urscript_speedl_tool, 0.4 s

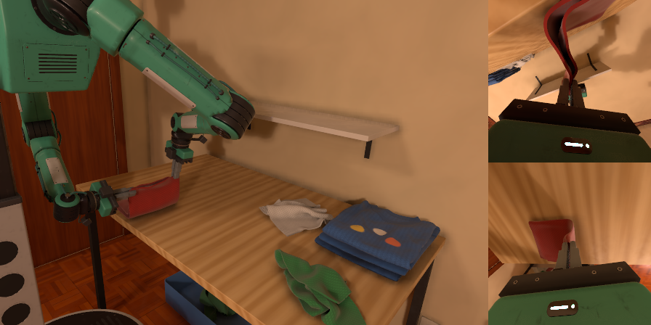R -241 441 1152, -19 98 10, 70 20 -68, 3. L -373 469 1042, 69 4 72, -58 -56 59, 5. Base. Camera 584, 1 32 95, 100 -4 0

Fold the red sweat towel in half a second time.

speedl(in_tool([0.001, -0.048, 0.009, 0.00, 0.00, 0.00]), a=5) # right
rq_move(247) # right
speedl(in_tool([0.030, 0.042, 0.000, 0.00, 0.00, 0.00]), a=5) # left
rq_move(247) # left
set_base([0.000, -0.053, 0.000])
